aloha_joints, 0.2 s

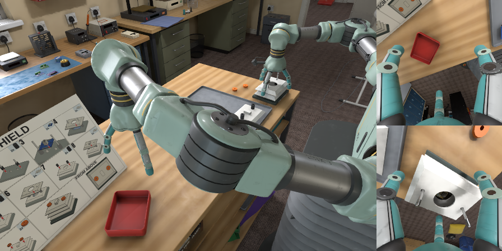R joints 105 69 -104 102 -119 107 -84, 452 -425 58, 0 0 -100, -13 -99 0, 142, tips 0 -81 146, 70 41 146, -70 40 147. L joints 121 37 -115 65 -105 118 -106, 579 328 220, 0 0 -100, 0 -100 0, 142, tips 0 82 147, 71 -41 147, -71 -41 147. Torso joints 304. Base. Camera 207 631 655, 45 -64 -62, -84 -54 -5
[2.117, 0.642, -2.011, 1.128, -1.840, 2.059, -1.853, 1.00, 0.000, 0.082, 0.147, 0.071, -0.041, 0.147, -0.071, -0.041, 0.147, 1.828, 1.200, -1.821, 1.774, -2.080, 1.866, -1.472, 1.00, 0.000, -0.081, 0.146, 0.070, 0.041, 0.146, -0.070, 0.040, 0.147, 0.304, 0.000, 0.000, 0.000]

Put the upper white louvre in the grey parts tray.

[2.117, 0.642, -2.011, 1.127, -1.840, 2.059, -1.854, 1.00, 0.000, 0.082, 0.147, 0.071, -0.041, 0.147, -0.071, -0.041, 0.147, 1.816, 1.203, -1.820, 1.779, -2.081, 1.853, -1.464, 1.00, 0.000, -0.081, 0.146, 0.070, 0.041, 0.146, -0.070, 0.040, 0.146, 0.304, 0.000, 0.000, 0.000]
